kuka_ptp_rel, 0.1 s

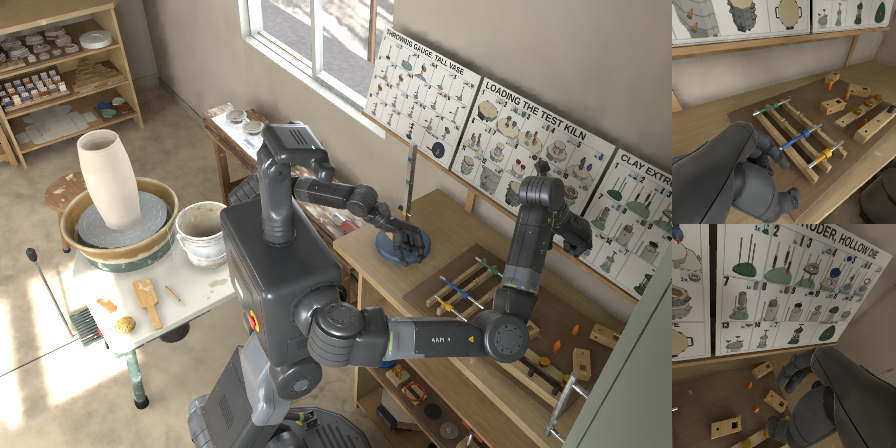R joints 78 22 -40 81 33 -109 62, 604 -196 364, 6 18 -98, 85 -53 -5, 36, tips 15 21 124, 24 72 125, 6 72 125, -10 40 66, -21 39 59. L joints 32 53 -47 124 49 -51 68, 408 101 134, -7 -61 -79, -100 8 3, 14, tips 15 -26 124, 15 -66 125, 7 -43 74, -10 -40 66, -21 -39 60. Torso joints 380. Base. Camera -292 -838 1315, 33 67 -67, 90 -44 0

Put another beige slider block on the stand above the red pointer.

R: PTP_REL {A1 -0.01, A2 0.01, A3 0.01, A4 0.05, A5 0.00, A6 -0.03, A7 0.02}
R: GRIP(35.4)
L: PTP_REL {A1 2.00, A2 -6.26, A3 -2.47, A4 -1.69, A5 -6.26, A6 -6.94, A7 2.87}
L: GRIP(15.2)
